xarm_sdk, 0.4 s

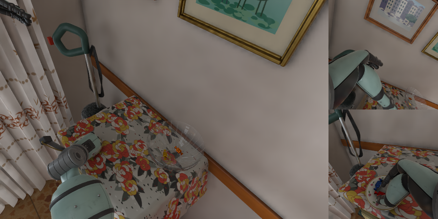R 467 74 915, -11 58 -81, 99 16 -2, 13, tips 15 27 125, 15 66 126, 6 44 74, -10 40 66. L 436 285 1282, 35 -79 -50, -92 -40 -1, 96, tips 15 12 123, 21 -106 124, 4 -106 125, -13 -107 122. Camera 363 -388 1527, 54 47 -70, 73 -68 10
right.set_servo_cartesian([466.6, 74.3, 915.5, -178.6, -36.0, 98.2])
right.set_gripper_position(116)
right.move_thumb(14.6, 27.0, 124.8)
right.move_index(15.2, 66.5, 125.5)
right.move_middle(6.2, 43.6, 74.1)
right.move_ring(-10.1, 40.3, 66.1)
left.set_servo_cartesian([436.1, 285.3, 1282.0, -178.4, -60.3, -68.0])
left.set_gripper_position(850)
left.move_thumb(15.0, 12.0, 123.1)
left.move_index(21.1, -105.6, 124.2)
left.move_middle(4.0, -106.2, 125.3)
left.move_ring(-12.6, -106.9, 121.5)

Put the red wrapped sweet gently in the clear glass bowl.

right.set_servo_cartesian([470.8, 78.2, 903.8, -178.6, -36.0, 98.1])
right.move_thumb(14.4, 27.0, 124.8)
right.move_index(14.8, 66.5, 125.7)
right.move_middle(6.1, 43.6, 74.8)
right.move_ring(-10.1, 40.3, 66.2)
left.set_servo_cartesian([436.1, 285.3, 1282.0, -178.4, -60.4, -68.1])
